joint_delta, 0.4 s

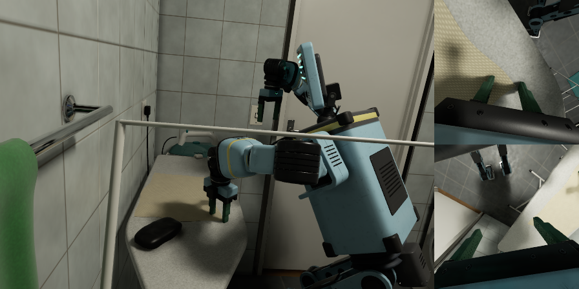R joints 157 2 -76 84 -55 106 -89, 360 55 1171, 0 0 -100, 0 100 0, 110. L joints 84 120 -60 139 105 -71 106, 261 445 893, 3 -10 -99, -100 9 -4, 51. Torso joints 346. Camera -317 1166 1374, 63 -74 -25, -74 -66 9

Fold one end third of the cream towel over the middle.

R500500500498499501499500 L498493501496499502503495
